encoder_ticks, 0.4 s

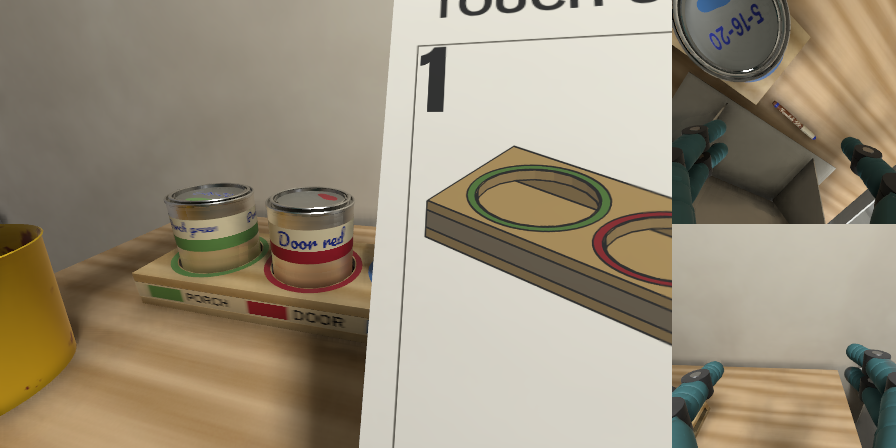R joints 41 57 15 130 60 -82 113, 498 -276 361, 88 33 -34, 35 -94 1, 112, tips 0 -65 145, 12 64 146, -12 64 147. L joints 99 35 -65 96 -88 89 45, 436 -34 183, 8 -14 -99, 79 -59 15, 105, tips 0 62 146, 12 -60 147, -12 -60 147. Torso joints 482. Base. Head 28 22. Camera 190 44 214, 82 44 -37, 47 -88 0
2513,2699,2215,3525,2734,1120,3338,112,0,-65,145,12,64,146,-12,64,147,3174,2446,1304,3139,1052,3060,2558,105,0,62,146,12,-60,147,-12,-60,147,482,0,0,2048,2368,2298

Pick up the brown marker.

2514,2699,2215,3526,2735,1120,3338,112,0,-65,145,12,64,146,-12,64,146,3173,2252,1219,2920,1021,3054,2980,105,0,62,146,12,-61,147,-12,-61,147,482,0,0,2048,2367,2298
